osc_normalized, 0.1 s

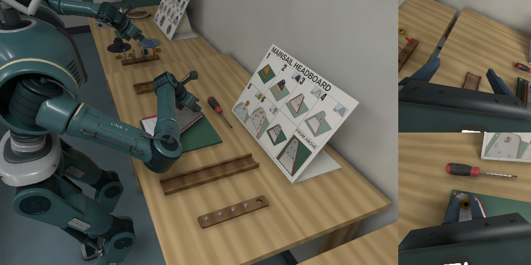R 522 -3 894, 60 24 -76, 37 -93 0, 23. L 446 365 1029, 70 11 -71, 15 -99 0, 110. Base. Camera 168 -885 1541, 30 71 -63, 92 -39 0

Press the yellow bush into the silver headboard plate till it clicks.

[0.000, 0.000, 0.000, 0.000, 0.000, 0.000, 0.97, 0.000, 0.000, 0.000, 0.000, 0.000, 0.000, -0.99, 0.000, 0.000, 0.000]
